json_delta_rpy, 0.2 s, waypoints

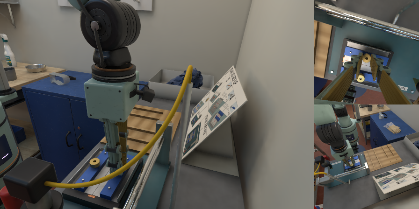R 714 -39 80, 0 0 -100, 13 -99 0, 25. Camera 899 -373 439, -23 87 -44, 96 28 5

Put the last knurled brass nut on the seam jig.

{"arm": {"position": {"x": 0.7, "y": 0.4, "z": -0.8}, "rotation": {"roll": 0.0, "pitch": 0.0, "yaw": -1.4}, "grip": 0.00}}
